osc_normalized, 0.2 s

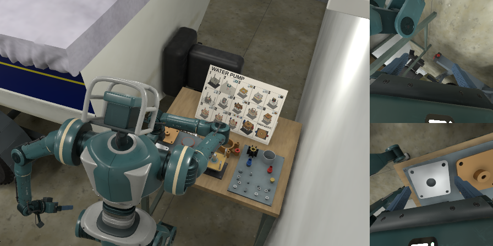R 371 -7 851, 0 0 -100, 99 -16 0, 110. L 82 390 557, 61 -46 -64, 18 87 -46, 110. Base. Camera -761 -391 2283, 67 15 -72, 27 -96 6

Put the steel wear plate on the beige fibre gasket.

[-0.004, -0.016, -0.072, 0.000, 0.000, 0.000, -1.00, 0.000, 0.000, 0.000, 0.000, 0.000, 0.000, -1.00, 0.000, 0.000, 0.000]
